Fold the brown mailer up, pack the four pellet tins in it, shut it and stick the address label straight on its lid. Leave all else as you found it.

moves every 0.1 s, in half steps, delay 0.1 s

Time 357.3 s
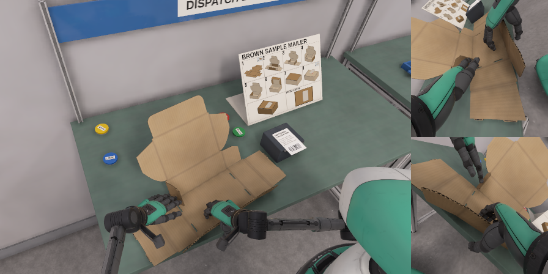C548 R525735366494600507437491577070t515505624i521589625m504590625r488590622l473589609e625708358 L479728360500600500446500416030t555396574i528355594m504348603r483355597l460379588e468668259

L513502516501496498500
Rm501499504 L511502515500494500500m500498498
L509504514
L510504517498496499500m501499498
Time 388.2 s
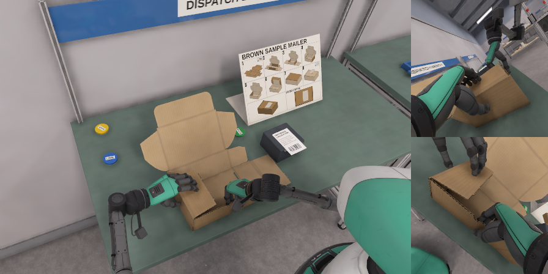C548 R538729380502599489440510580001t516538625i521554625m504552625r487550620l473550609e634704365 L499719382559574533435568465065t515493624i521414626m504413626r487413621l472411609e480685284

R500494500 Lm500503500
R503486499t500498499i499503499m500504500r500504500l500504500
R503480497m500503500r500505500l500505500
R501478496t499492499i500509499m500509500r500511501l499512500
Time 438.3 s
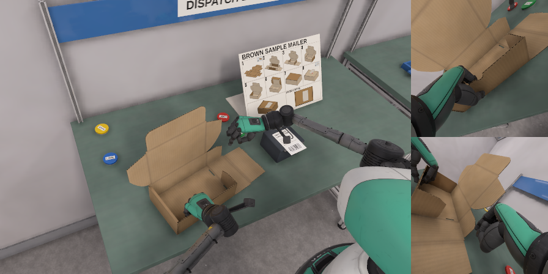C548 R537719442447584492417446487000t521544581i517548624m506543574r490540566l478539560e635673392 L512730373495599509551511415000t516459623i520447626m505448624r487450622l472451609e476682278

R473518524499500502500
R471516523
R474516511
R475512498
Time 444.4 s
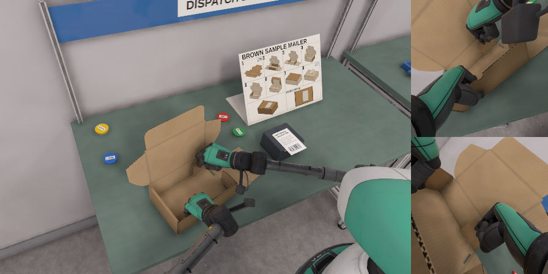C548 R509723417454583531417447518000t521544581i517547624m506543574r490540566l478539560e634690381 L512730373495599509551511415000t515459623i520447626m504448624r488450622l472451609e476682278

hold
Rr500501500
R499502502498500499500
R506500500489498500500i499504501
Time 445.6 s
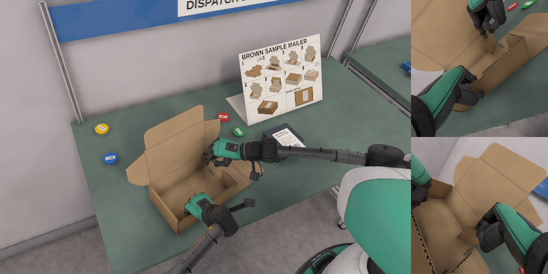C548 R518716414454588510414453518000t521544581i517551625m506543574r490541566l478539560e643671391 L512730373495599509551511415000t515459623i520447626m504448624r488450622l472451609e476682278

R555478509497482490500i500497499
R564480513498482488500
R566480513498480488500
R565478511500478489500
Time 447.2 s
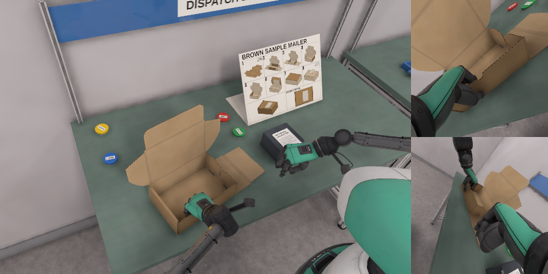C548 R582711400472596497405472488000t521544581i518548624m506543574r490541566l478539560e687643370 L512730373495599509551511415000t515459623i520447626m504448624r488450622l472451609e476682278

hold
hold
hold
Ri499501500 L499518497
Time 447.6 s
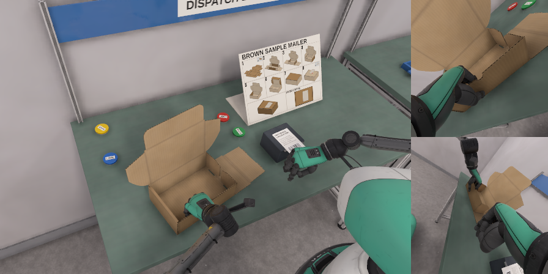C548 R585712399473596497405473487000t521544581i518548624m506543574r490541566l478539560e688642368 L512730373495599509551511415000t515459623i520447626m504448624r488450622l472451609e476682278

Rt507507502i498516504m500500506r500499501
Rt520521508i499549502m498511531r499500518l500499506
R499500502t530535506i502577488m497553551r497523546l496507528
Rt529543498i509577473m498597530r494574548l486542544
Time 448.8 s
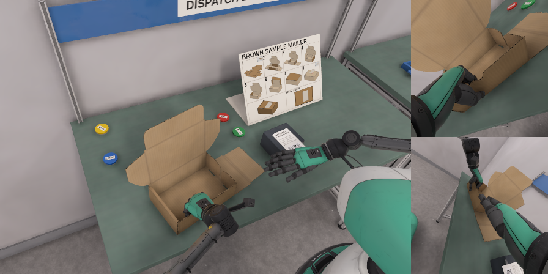C548 R588714401473596496405473484030t556604575i527644596m504654602r483644597l460622585e688642368 L512730373496600508551509415000t516459623i520447626m504448624r488450622l472451609e476681278

R542536523500490500500 L497492501
R537532519i500499501 L496490499496502499500
R533530515501498498500 L497490492496508499500
R529528514 L497490490495510496500
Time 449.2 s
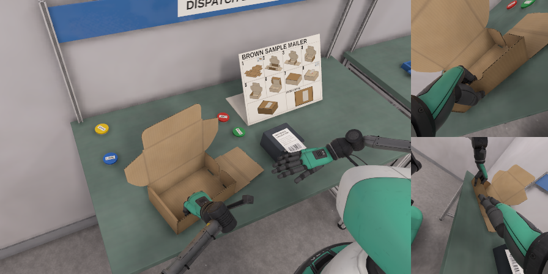C548 R596721405473596495406473480030t557603575i527643597m504654602r483645597l460623585e688643368 L512729372498600506550506413000t516459623i520447626m504448624r488451622l472452609e475680278

R527528513t499501500 L497490490495510496500m501509495r500503499
R529528514 L497492492495512496500
R529528514 L495492491495512496500
R529534514 L495488491493512495500
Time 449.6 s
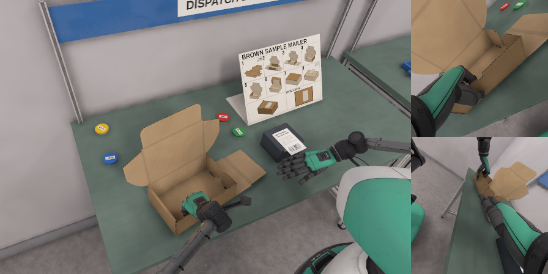C548 R602727408474596495406473480030t557603574i527643597m504654602r483645597l460623585e688644369 L511727370501600502543502410000t516459623i520446626m506448624r487451621l472452609e473678275

R528538511 L493484491491512494500
R528542511 L495484491490514494500t501468483i500522489m499508496
R526540510 L494484493490514494500
R519538507 L493484495490512494500
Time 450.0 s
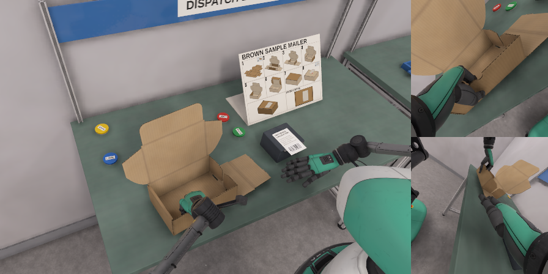C548 R608735410474596495406473480030t557603574i527643597m504654602r483645597l460623585e686646370 L510724368505600495534494406000t516459623i520446626m504448624r487451621l472452609e471674274

R513532505 L493484495490510494500
R509530504 L493484495488510493500
R507530503 L493484495488508493500
R504530501 L495484502488506493500
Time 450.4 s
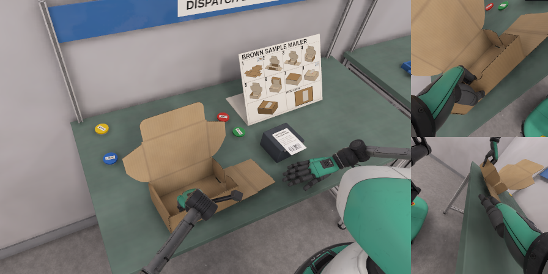C548 R610742411474596495406473480030t557603574i527643597m504654602r483645597l460623585e685649372 L509721367509599487527485405000t516459623i519446626m504449624r487451622l473452609e470672275

R502528501 L495484507490502494500e497486518
R500520500 L498490506493500497500
hold
hold
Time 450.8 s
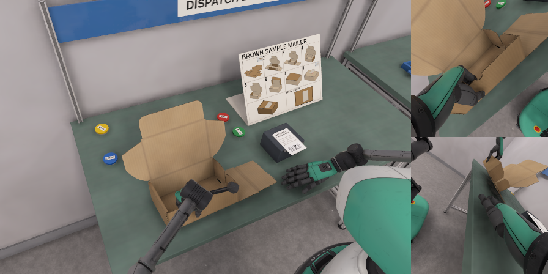C548 R610746411474596495406473480030t557603574i527643597m504654602r483645597l460623585e683651373 L508718368511598481526479406000t516459623i519446626m504449624r487451622l473452609e469670277

Li500523489m501509495
L500498500
hold
R501498498
R501496498
hold
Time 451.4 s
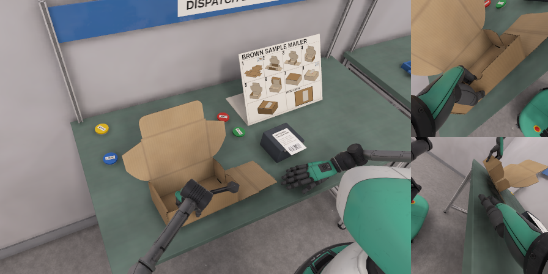C548 R610746411474596495406473480030t557603574i527643597m504654602r483645597l460623585e684651373 L508718368511598482526479406000t516459623i520446626m504449624r487451622l473452609e469670277

hold
hold
R483500495
R465500490
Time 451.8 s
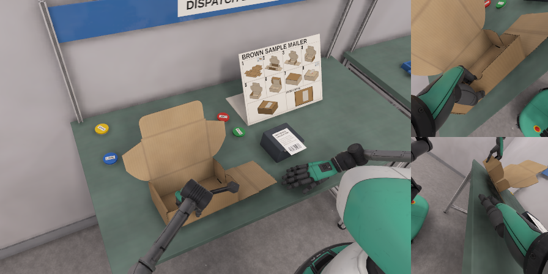C548 R609746411474596495406473480030t557603574i527643597m504654602r483645597l460623585e683651373 L508718368511598482526479406000t516459623i520446626m504449624r487451622l472452609e469670277

R457500489
R457502489
R457502489
R457500489e486504514 Lt500469483
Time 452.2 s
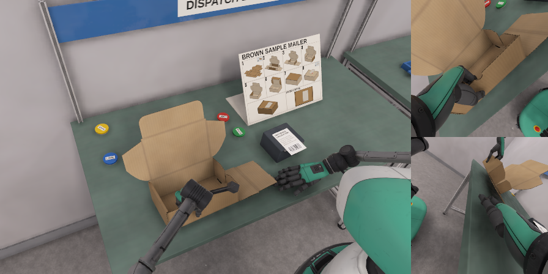C548 R600746409474596495406474480030t557603574i527643597m504654602r483645597l460623585e681653375 L508718368511598482526479406000t516459623i520446626m504449624r487451622l472452609e469670277

R457500489
R459498490
R475502492
hold
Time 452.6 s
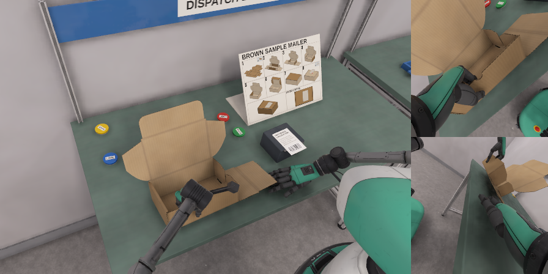C548 R593746407474596495406474480030t557603574i527643597m504654602r483645597l460623585e679654377 L508718368511598482526479406000t516459623i520446626m504449624r487451622l472452609e469670277

hold
hold
hold
L503510493507500503500
L505522487514500508500
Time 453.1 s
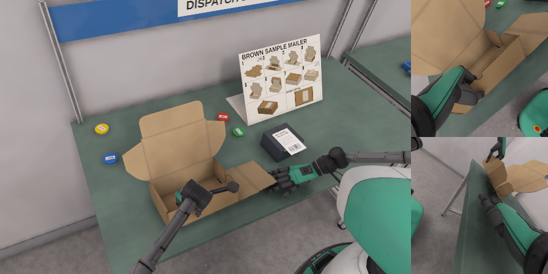C548 R593746407474596495406473480030t557603574i527643597m504654602r483645597l460623585e679654377 L508719368510598483526481405000t516459623i520446626m504448624r487451622l473452609e469670276

L507528483520500510500
L508528486520500510500
Rr500500501 L507528488520500510500
L506528490518500509500
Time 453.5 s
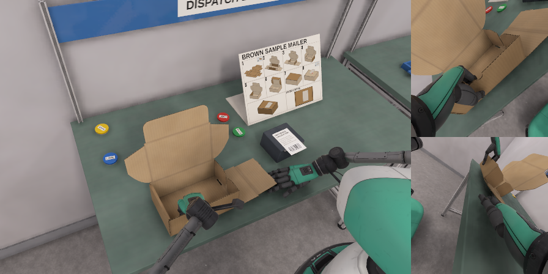C548 R593746407474596495406473480029t557604574i527643597m504653602r482645597l460623585e679654377 L509725365503600497527496404000t516459623i520446626m504449624r487451622l473452609e470673269

Rm500500499r499500500 L504528491518502509500
Rm500501499r500499500 L503526493517500507500
Rm500501499r500500499 L502516494511500504500
hold
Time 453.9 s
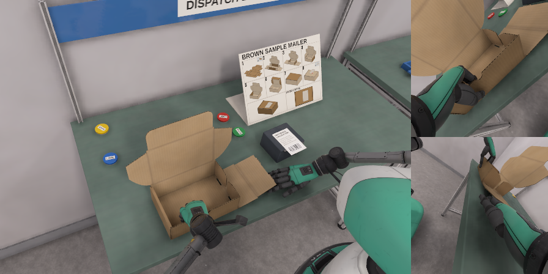C548 R593746407474596495406473480029t556604574i527643597m504654602r482644598l460623585e679654377 L510729364499600509527509404000t516459623i520446626m504449624r487451622l473452609e471675264

Rm500501499
R500498500
Rm500501498 L500502500
Rm500500499 L500506500
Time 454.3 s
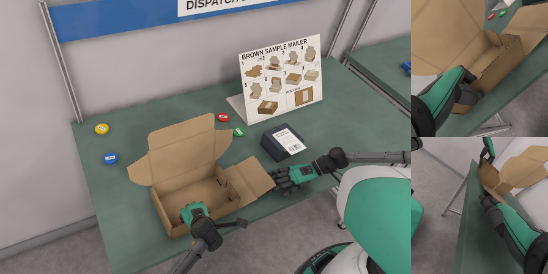C548 R593746407474596495406474480030t556604574i527643597m504654601r482645597l460623585e679654377 L510730364498600509526509404000t516459623i520446626m504449624r487451622l473452609e471675264

L500510500
Rm500499500 L500510500
L500512500t499469483i499524488r500501500
Rm501499501 L500514500
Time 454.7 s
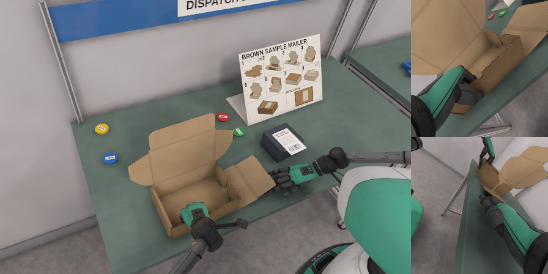C548 R593746407474596495406473480029t556604574i527643597m504653602r482645597l460623585e679654377 L510730364498600509526509404000t516459623i520446626m504449624r487451622l473452609e471676264

Rm501499501
hold
Rm500499502 L500514500
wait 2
Rm500502498
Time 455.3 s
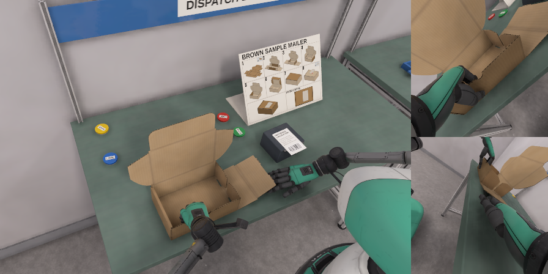C548 R593746407474596495406473480028t556604574i527643597m504651604r482645597l460623585e679654377 L510730364498600509527510404000t516459623i521446626m504449624r487451622l473452609e471676264

Rm500503497
R494494509500498500500 Lr501502499
R490486520500492500500m500502497
R487480523500490500500
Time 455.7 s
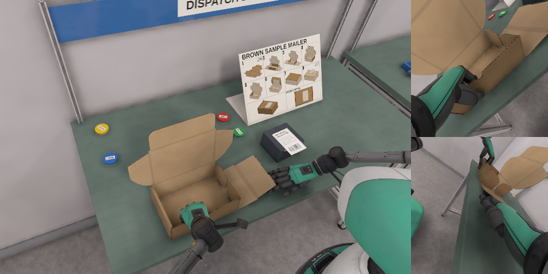C548 R592745408474596495406473478029t556604574i527643597m505654602r482645597l460623585e678655378 L510730364498600509527510404000t516459623i521446626m504449624r487452622l473452609e471676264

R486476518500492500500
R486474514500492500500
R486474514500492500500
R483474510m500501500
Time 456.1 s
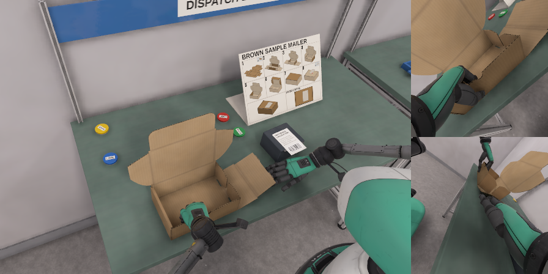C548 R589740411474596493408474472029t556604574i527643597m505654601r482645597l460623585e676655380 L510730364498600509527510404000t516459623i521446626m504449624r487452622l473452609e471676264

R481472505498496499500
R480470503500494500500
R479470504500494500500m499499500
R476470501m499498501
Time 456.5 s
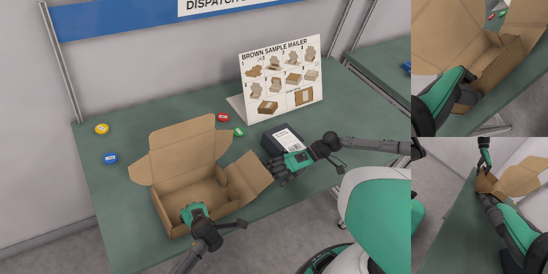C548 R586734412475597492409474468028t556604574i527643597m505652604r482645597l460623585e675654381 L510730364498600509527510404000t516459623i521446626m504449624r487452622l473452609e471676264

R474470500500496500500m499500500
R472472500501494498500m499504495
R471472501
R470472499499496497500
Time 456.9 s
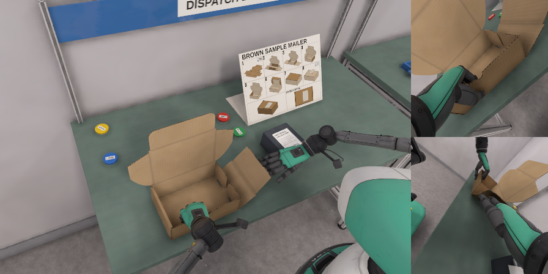C548 R580728412476597492410475465028t556604574i527643597m505652604r482645597l460623585e673653382 L510730364498600509527510404000t516459623i521446626m504449624r487452622l473452609e471676264

R468474498501496498500m499504495
R467478497501494498500
R467480496501494498500m499503496 Li498525487
R469482496m499502498
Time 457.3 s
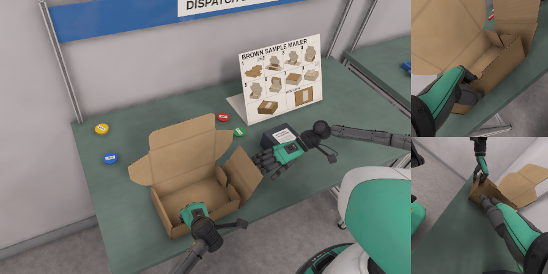C548 R574723411478597492411476462029t556604574i527643597m504654601r482645597l460623585e670653385 L510730364498600509527510404000t516459623i521446626m504449624r487452622l473452609e471676264

R472484495501498498500
R472484495501498498500e485492511
R473486493501498498500
R471488493501498498500m499501499
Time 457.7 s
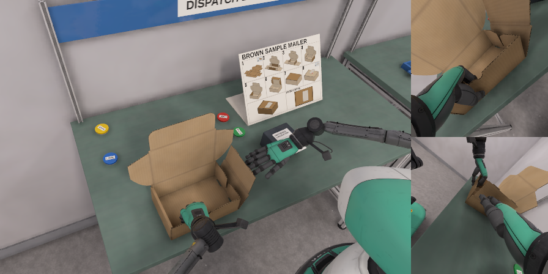C548 R569720409479598492411478460030t556604574i527643597m504654600r482645597l460623585e667653387 L510730364498600509526510404000t516459623i520446626m504449624r487452622l473452609e471676264

R471492493501498496500
R471492493m499500500
R471492491501498498500
R479494494
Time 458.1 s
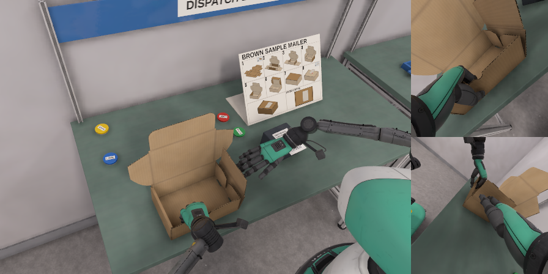C548 R563718407481598492411480459029t556604574i527643597m504654601r482645597l460623585e664653389 L510730364498600509526510404000t516459623i520446626m504449624r487452622l473452609e471676264

hold
Rm501500500
hold
hold
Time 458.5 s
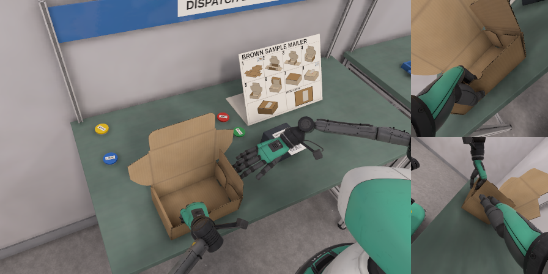C548 R562717407481598493411480458029t556604574i527643597m504654601r482645597l460623585e663653389 L510730364498600509526510404000t516459623i520446626m504449624r487452622l473452609e471676264

hold
R499502502
R499504504m501500500
Rm501500501
hold
Rm500499501
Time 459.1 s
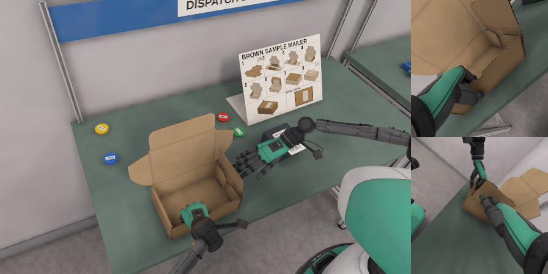C548 R562718407481598492411480459029t556604574i527643597m505654602r482645597l460623585e663653389 L510730364498600509526510404000t516459623i520446626m504449624r487452622l473452609e471676264

Rm500498502
Rt501500500m500500499
Rt513489506i498494507m500497503r500499501
Rt522463523i496482517m499486512r501493508l501498502
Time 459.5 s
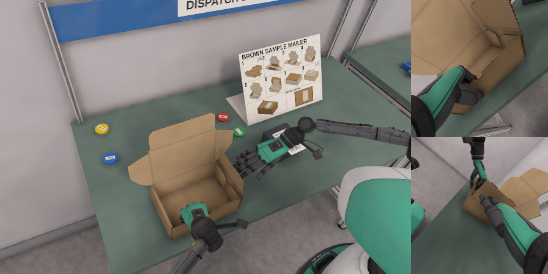C548 R562718407481598492411480459029t557604574i527643597m505652603r482645597l460623585e663653389 L510730364498600509526510404000t516459623i520446626m504449624r487452622l473452609e471676264

Rt510433541i495472523m499475517r503483515l504493508
Rt474412545i496473519m499465517r504469521l508487513
Rt441417530i498483510m500469511r504475515l510485514
Rt446444511i499488506m500480505l507490508
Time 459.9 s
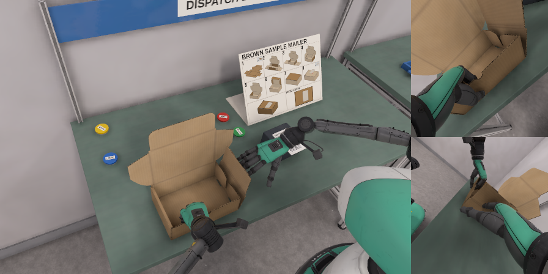C548 R562718407481598492411480459073t561530620i522615620m504621622r486622616l466614595e663653389 L510730364498600509526510404000t516459623i520446626m504449624r487452622l473452609e471676264

Rt470477500m500487502r501490504l503496503
Rt489489497m500492501l501498502 Lm501508496
R497496503497498501500t495495499m500494501l501498502
R490486504493496512500
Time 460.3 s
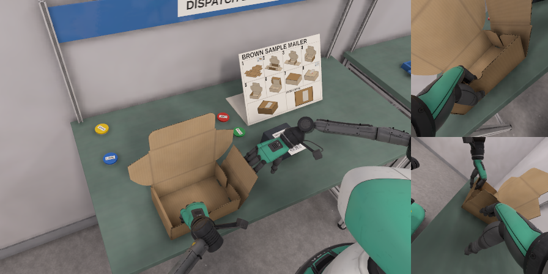C548 R562718407481598492411480458096t518491624i521605625m504603625r487608622l470606601e663653389 L510730364498600509526510404000t516459623i520446626m505449624r487452622l473452609e471676264

R483476506489494522500m501500500 Lm499506497r500501500
R480472507488494525500
R478476506486494525500i500501500m500502500r500499500
R476488501488496519500m500503499 Lm501508496r501502499
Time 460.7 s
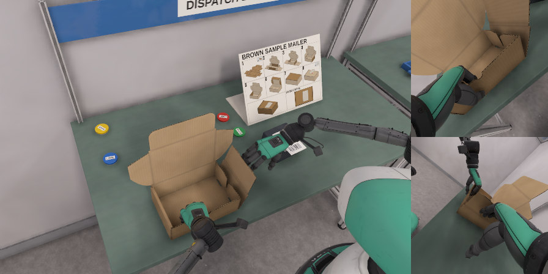C548 R558713408468593484417464457096t515488623i521604625m505601626r487607622l472604602e661656390 L510730364498600509526510404000t516459623i520446626m504449624r487451622l473452609e471676264

R472496495492498514500t500501500r500499500l500499500
R466500493493500512500m500503499r500499500
R468500494493500512500t500501500i500499500r500499500 Lm500506497r500502499
R469500492492500514500m500501500
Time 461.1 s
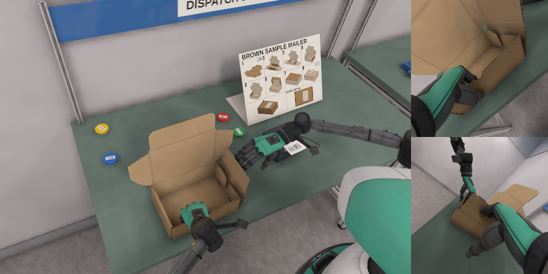C548 R552711407458588478422453458096t515489623i521604625m504604625r487606622l472601604e658660390 L510730364498600509526510404000t516459623i520446626m506449624r488452622l473452609e471676264

R471502493493500512500t500502501i500498500m500498500r500498500l500502499e486530497
R473504493494500510500
R474504494494500509500t500503501i500498501m499496500r500497500l500501500
R476506495496502509500i499499501e488526497
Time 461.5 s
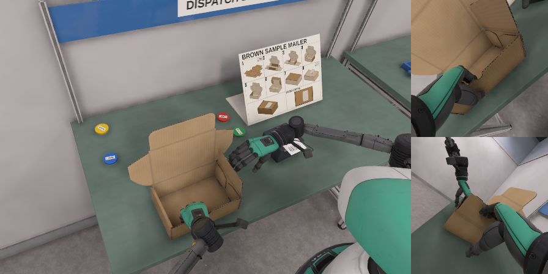C548 R546711405451583474427444460096t515490624i521601625m504603625r487604622l472601604e655665390 L510730364498600509526510404000t516459623i520446626m505449624r487452622l473452609e471676264

R477506493496502509500t500503500i499499500m500499500r500498500l500498501
R475508492494500509500t500506501i499497500m500499500r500498500
R473506493495500507500t500511502i500494500m500497500r500496500l500497502e483528495
R471510491495500507500t500518503i500491501m500495501l500498501
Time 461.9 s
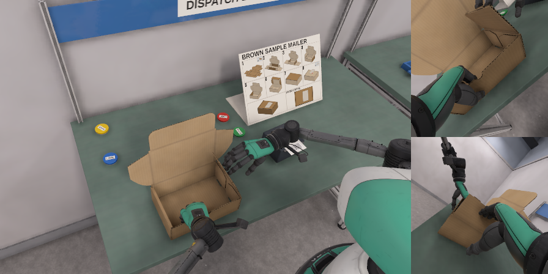C548 R541712403446579471431439463088t515495625i521597626m504600625r487601622l472600605e652670389 L510730364498600509526510404000t516459623i520446626m505448624r487452622l473452609e471676264

R474514490496500505500t500515502m500496501r500495500l500496502e483534489 L500516500
R472514489498500506500t500514500i500492500m500496500l500498501
R474514490498500506500t500505499i500497500m500498500r500495500l500498501 L500514500
R477514493498500506500t500506499i500496500m500498500r500497500e484526491
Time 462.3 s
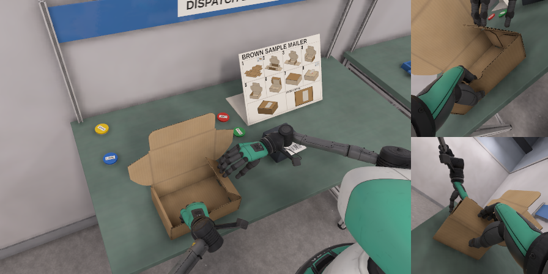C548 R536714401442575470434434464062t515514627i521588627m504594625r487596622l472596607e648676388 L510730364498600510526510404000t516459623i520446626m505448624r487452622l473452609e471676264

R481514494497502503500t500502499i500497500m500496500r500496500l500497501
R483516493497502503500t500507498i499494499m500495499e487526488
R485516494t500501499i500496499m500495500r500497500l500498501
R487516495501500498500t500486499i500506499m500499500
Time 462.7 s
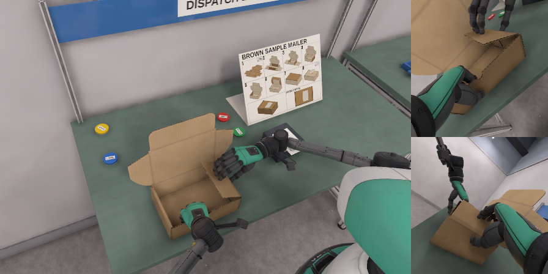C548 R532716399439573468436431466053t515518625i521584626m504589625r488591622l473593608e645681386 L510730364498600509526510404000t516459623i520446626m505448624r487452622l473452609e471676264

R489514496502500494500t500486499i500505499m500498500r500496500l500497501
R489514496505500493500t500486499i500506499m500501500r500498500l500498501
R490512498506500491500t500496499i500501499m500499500r500498500l500498501
R492512499506500490500t500501500i500499500
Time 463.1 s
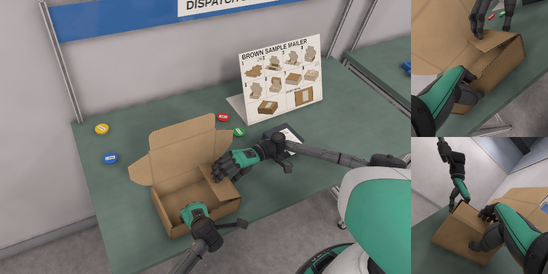C548 R530719398442575470434434464069t515504624i521589625m504588625r488588622l472591609e644681386 L510730364498600509526510404000t516459623i520446626m505448624r487452622l473452609e471676264

R494510500508500486500r500499500l500498500
R494512500509500484500t500507501i500496501r500494500l500494500
R496510500509500484500t500502500i500499500r500499500l500496500
Rt500501500i500499500m500498500l500502500
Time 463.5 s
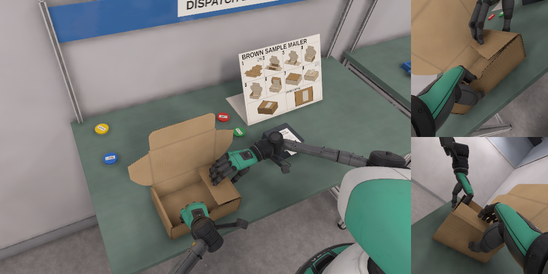C548 R530721398449582474428443461064t515507624i521587625m504588625r488585622l473586609e643678388 L510730364498600509526510404000t516459623i520446626m505448624r487452622l473452609e471676264

Rm500498501l500504500
hold
hold
Rm499498500
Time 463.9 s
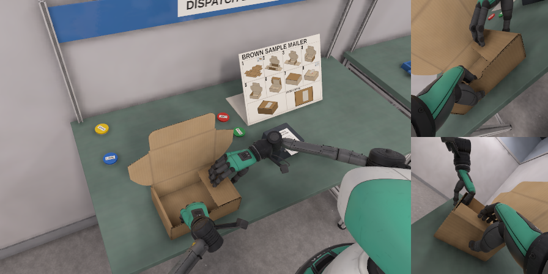C548 R530721398451584475426445460064t515507624i521587625m504587626r488587622l472589609e643678388 L510730364498600509526510404000t516459623i520446626m505448624r487452622l473452609e471676264

R497504501501500498500t500502500i500498500m500499499r500497500l500497500
R497506501504500491500t500506500i500496500m500498499r500494500l500494500
R497510501506500485500t500508500i500495500
R497512501509500484500t500508500i500495500m500497500
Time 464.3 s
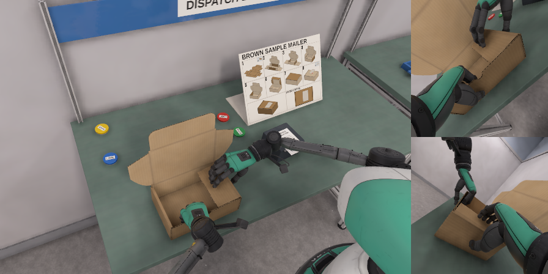C548 R530722398456587477423450459060t515511624i521585625m504586625r488582622l473583609e642676389 L510730364498600509526510404000t516459623i520446626m505448624r487452622l473452609e471676264

R497512501509500484500i500495500m500496500r500497500l500498500 Lt500469483i499526486
R497512501509500484500t500505500i500494500r500498500l500498500
R497514501509500484500t500505500i500494500m500496500l500497500
R499514502508500486500t500505500i500494500r500498500l500497500
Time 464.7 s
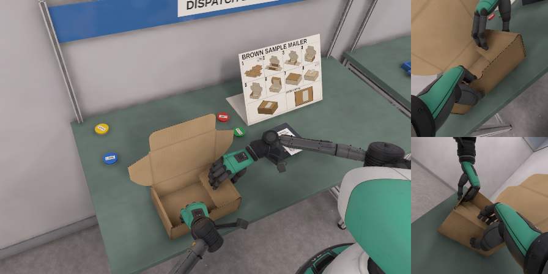C548 R530724398466592483419462457052t515515624i521582625m504583625r488580622l472581609e641673391 L510730364498600509526510404000t516459623i520446626m505449624r487452622l473452609e471676264

R499514502508500486500t500505500i500494500m500497500l500497500
R499512502508500486500t500505499i500494500m500497500l500497500
R501510503505500487500t500505499m500497500r500499500l500497500
R501510503505500487500t500505499i500495500m500497500r500499500l500497500
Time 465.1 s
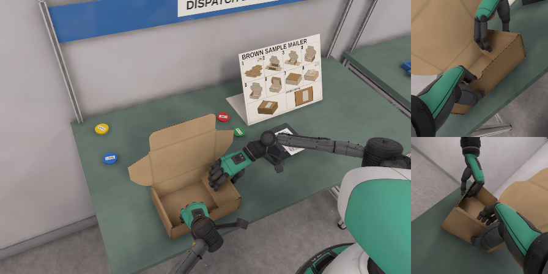C548 R530726398474596487415471455044t515519624i521578625m504579625r488578622l472577609e639670393 L510730364498600509526510404000t516459623i520446626m505449624r487452622l473452609e471676264

R503510503507500488500i500495500m500497500l500497500
R505512504507500488500i500495500m500497500r500499500
R506512507506500490500t501503500i500495499m500497500l500498500
R508510507503500493500t500504500i500496500r500499500l500498500
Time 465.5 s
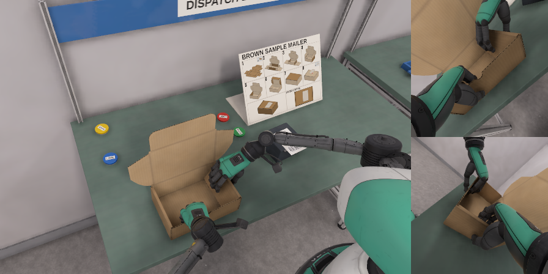C548 R532728399482598492413480454037t515523623i521574625m504576625r488577622l472574609e638668394 L510730364498600510526510404000t516459623i520446626m505449624r487452622l473452609e471676264

R508506507t500504500i500496500m500498500r500499500l500498500
R508504507t500505500i500495500m500497500r500498499l500498500e506492502
R507502505t500506499i500494499m500496500l500497500
R507502505t500507499i499493499m500496500r500498500
